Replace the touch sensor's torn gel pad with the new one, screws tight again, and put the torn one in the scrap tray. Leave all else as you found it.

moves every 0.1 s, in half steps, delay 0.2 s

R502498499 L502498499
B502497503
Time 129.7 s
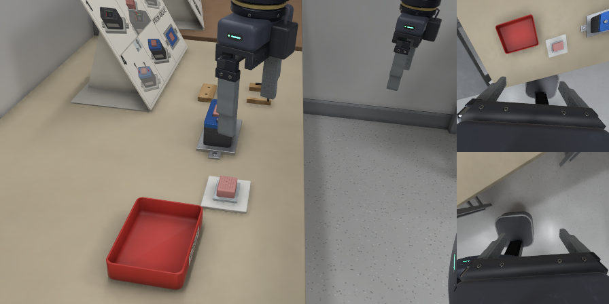C533 R589592463500600500548500588110e653493443 L509572382500600500548500588110e560496324

B507490509
B514480519
B522470528
B528463536
B534456543
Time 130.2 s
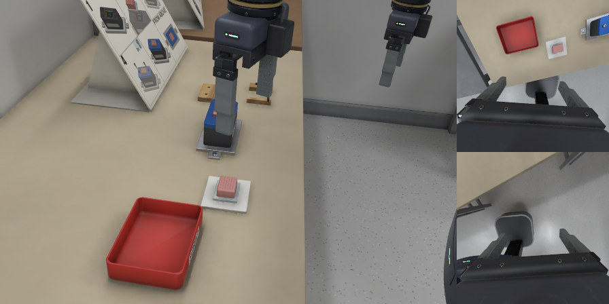C533 R584591467500600500545500589110e650493448 L508572383500600500545500589110e560496327

B537451547
B540447551
B540448551
B539449550
B537452547
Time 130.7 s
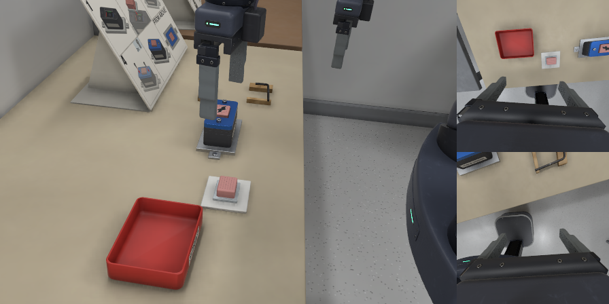C533 R562592489500600500529500596110e631493479 L500572393500600500529500596110e561496345

B533457542
B528463535
L502500496 B520472526
B513482518
B506492508
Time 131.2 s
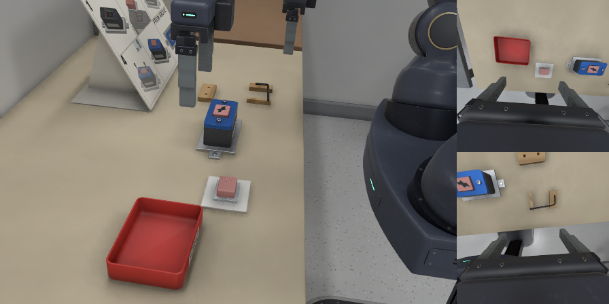C533 R537592504500600500514500599110e607493506 L491572401500600500514500599110e559496363

hold
hold
hold
hold
R500504500499494498497
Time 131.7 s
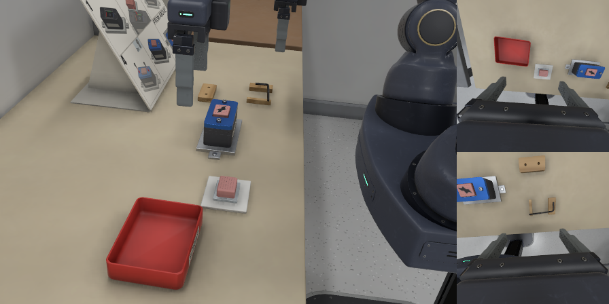C533 R534592506500600500512500599110e601493511 L490572401500600500512500599110e558496366

R500508500496486498490
R500514500496476498500
R500520500495470496483
R498520501494468494500
R497520499492466495493
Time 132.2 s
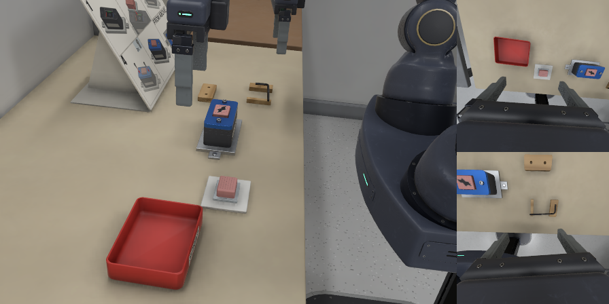C533 R534594506502600498499502600095e599493511 L490572401500600500512500599110e558496366

R498520501494466497500
R498522501494466497494
R498520501494468494500
R498522501494468494493
R499520503495468496500
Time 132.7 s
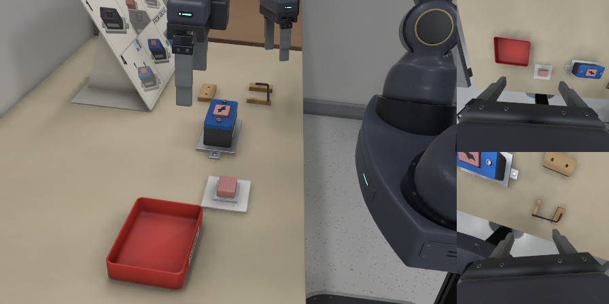C533 R533600506508599493469509595080e592495514 L490572401500600500512500599110e558496366

R499520503494466497493
R499520503492466495500
R499520503494468494493
R499520503495468496500
R499522503495468496493
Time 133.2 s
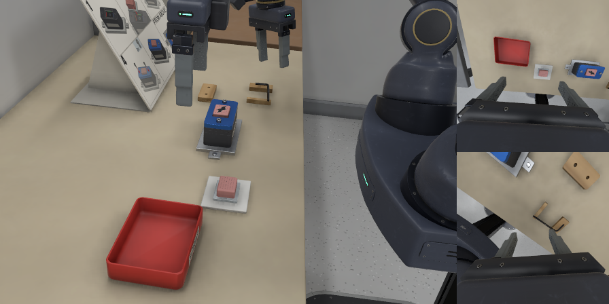C533 R532606507516598491442517580060e584498516 L490572401500600500512500599110e558496366

R499522503492466495500
R499520503492466495494
R500520504495466496500
R500518504495468496493
R499518503494468494500
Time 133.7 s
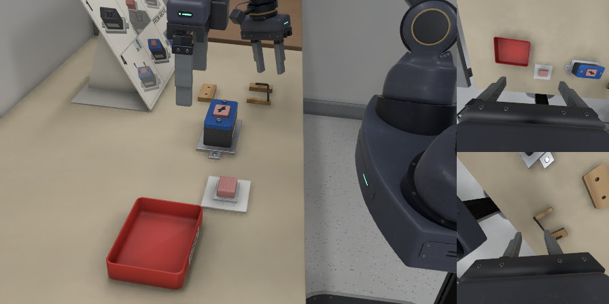C533 R531612508523597491422524558046e577502519 L490572401500600500512500599110e558496366

R498520501494468494493
R498520501494468497500
R499520503494468497493
R499520503495466496500
R498520504494468494497
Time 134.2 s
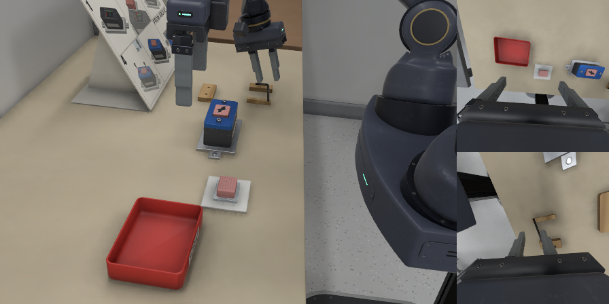C533 R531617509529595494410530531026e570507522 L490572401500600500512500599110e558496366

R497516502495474496500
R498512501496480498500
R500506500
hold
R502498499500500500500
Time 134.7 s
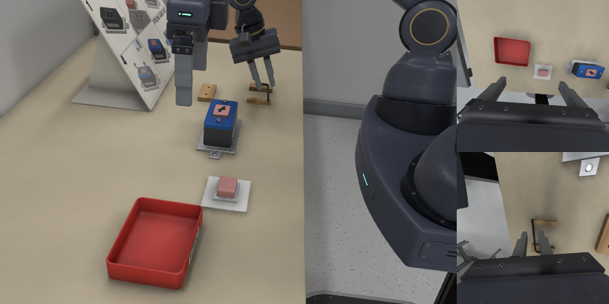C533 R530622510534594497406534507022e565512524 L490572401500600500512500599110e558496366

R502498499
hold
R503504498
R506508499500500500496
R509514499
R509518499500500500493
R509520499
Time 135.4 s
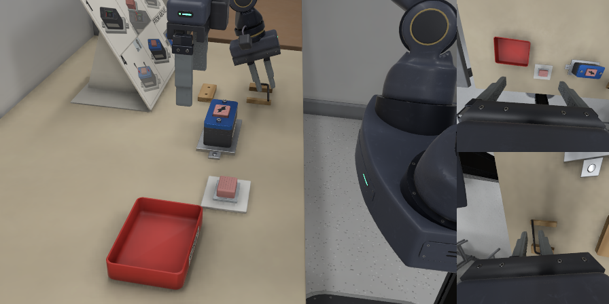C533 R530623509534594497406535506022e564512524 L490572401500600500512500599110e558496366

R509520499
R509516499
R508512498
hold
hold
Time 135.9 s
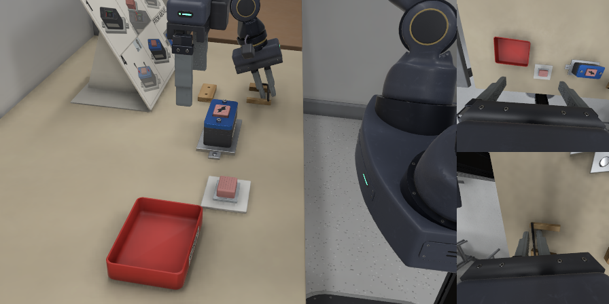C533 R532628509535594497406535506015e562514525 L490572401500600500512500599110e558496366

hold
R500498500501500502485
hold
hold
hold
hold
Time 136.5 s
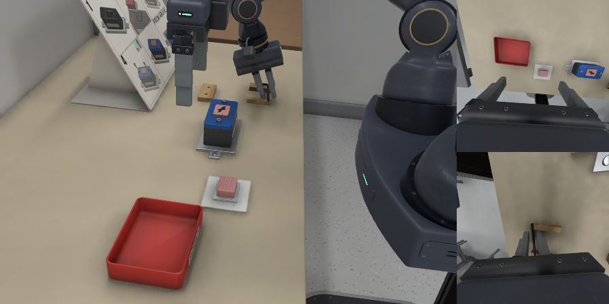C533 R532629509534594498406534507015e562514525 L490572401500600500512500599110e558496366

hold
hold
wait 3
R503498498
hold
hold
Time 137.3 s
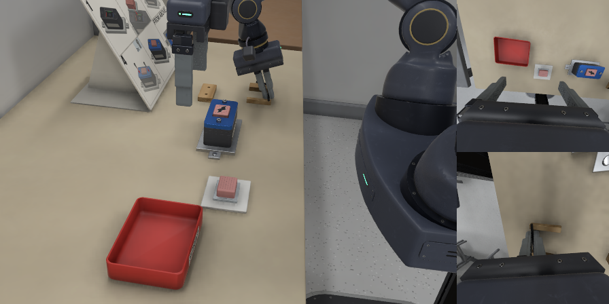C533 R532629509534594498406534507004e562514525 L490572401500600500512500599110e558496366

hold
R503484501 L504500502503500501500
R502466499 L509502507504500500494
R500446496499502498500 L513502513506500499500
R499434491496506498500 L517504520509500499488
R497436479491514493500 L518506527513500499500
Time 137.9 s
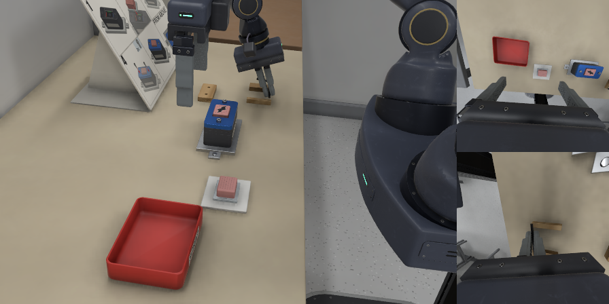C533 R532626509534594498406534507004e564512524 L491573402500600501512499599110e559496366

R495448468488524491500 L522508529515500498490
R494466462486528488500 L521508527513500499500
R493476460486530488500 L522508529513500499495
R494484459486530488500 L523506531515500498500
R494484459486530488500 L523508531515500498494
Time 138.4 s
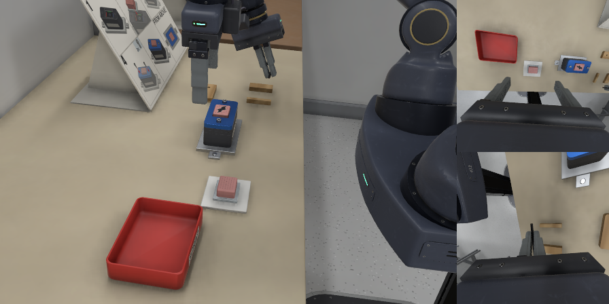C533 R531612503538591485410541518004e569509523 L495575409502599512512488599092e560495364

R493484460486528488500 L521506527513500499500
R493482460484528489500 L522506529515500498494
R491482461485528490500 L522506529515500498500
R491482461487528489500 L522506529513500499494
R490482459486530488500 L522506529513500499500
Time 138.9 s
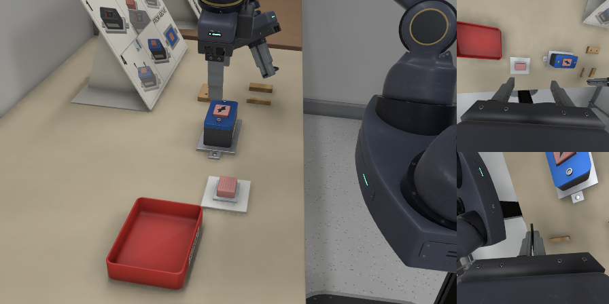C533 R529607493541583462423554534004e566511524 L500577417503597525512475596075e562495363

R491482461486530488500 L522506529515500498494
R491482461484530489500 L520506530515500498500
R491482461484528489500 L520506530515500498494
R490482464486528488500 L520506530513500499500
R490482464487528489500 L520506530513500499495
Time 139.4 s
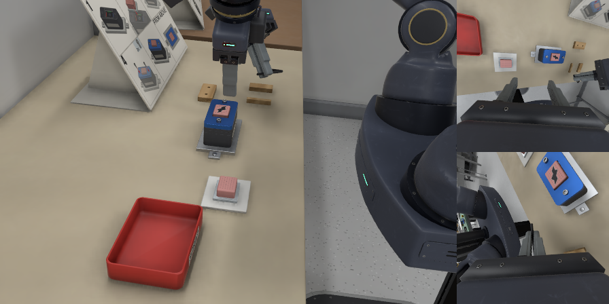C533 R526603482536572441440566545004e566512526 L505579425505593537511462592063e563495362

R491482461487530489500 L523504531515500498500
R489480462484530489500 L524506530515500498494
R488482463484530489500 L522506529513500499500
R488482463486530488500 L522504529513500499494
R488482463487528489500 L521504527515502498500
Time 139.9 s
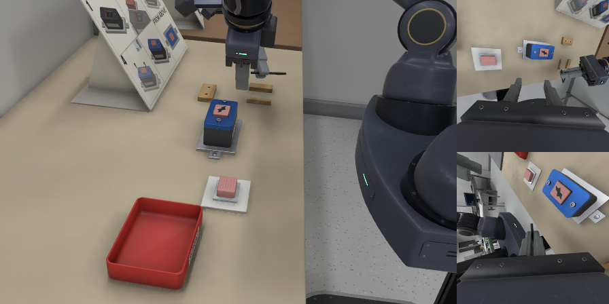C533 R523598473526560424460578548004e567513527 L511581433506587549511451586046e563495361

R488482463487528489500 L523506528515500498494
R488482463484530489500 L522506529515500498500
R488480463484530489500 L522504529515500498494
R489480465486530488500 L523504531515500498500
R489480465487528489500 L522504529513500499496
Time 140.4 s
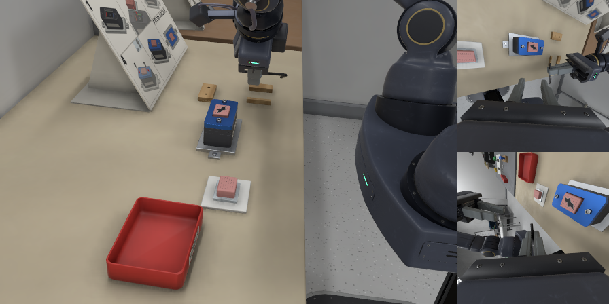C533 R519594463510547412482587545004e569512528 L516583441507580560510440579034e562496360

R489482469488526491500 L520502526512500500500
R492486475489522493500 L517502520511500498500
R494490482491516493500 L513502513508500498500
R497492488495510496500 L508502509506500499500
L506500506
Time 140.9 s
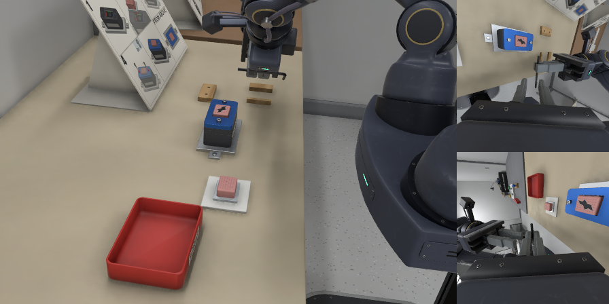C533 R515590455492536407501593537004e571512529 L521584448509573568509431572024e559497359

R502498499500502500500
hold
hold
hold
hold
